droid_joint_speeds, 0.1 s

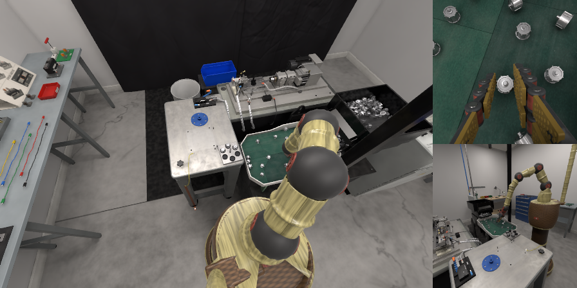R joints 47 31 69 61 -126 19 -27, 410 -518 -6, 13 -54 -83, -97 -23 0, 26. Torso joints 413. Base. Camera 43 162 1040, 50 -17 -85, -32 -95 0

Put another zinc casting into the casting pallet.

[-0.08, -0.47, -0.22, 0.60, 0.33, -0.03, -0.28, 1.00, 0.000, 0.000, 0.000, 0.00]
